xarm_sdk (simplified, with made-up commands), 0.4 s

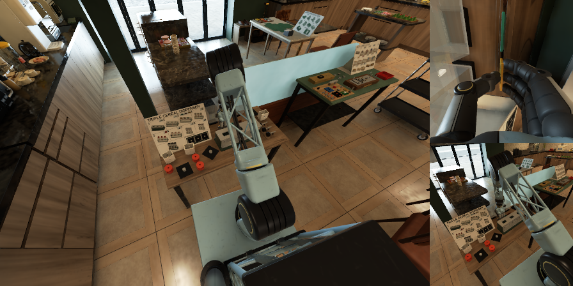R 791 -121 69, 12 1 -99, -99 -12 -12, 0, tips 0 -12 175, 30 11 178, 0 11 178, -30 11 177. Base. Camera 11 181 937, 57 -18 -80, -30 -96 0
arm.set_servo_cartesian([791.5, -121.1, 68.7, -173.1, -0.1, -83.2])
arm.set_gripper_position(0)
arm.move_thumb(0.0, -11.7, 175.0)
arm.move_index(30.3, 10.5, 177.6)
arm.move_middle(0.0, 10.6, 177.8)
arm.move_ring(-30.3, 11.0, 177.0)
base.move(0.0, 0.0, 0.0)

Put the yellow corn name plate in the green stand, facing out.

arm.set_servo_cartesian([788.8, -121.5, 103.7, -173.3, 0.0, -79.8])
arm.move_thumb(0.0, 9.8, 163.8)
arm.move_index(30.3, -1.2, 172.7)
arm.move_middle(0.0, -1.9, 173.0)
arm.move_ring(-30.3, 0.6, 172.6)
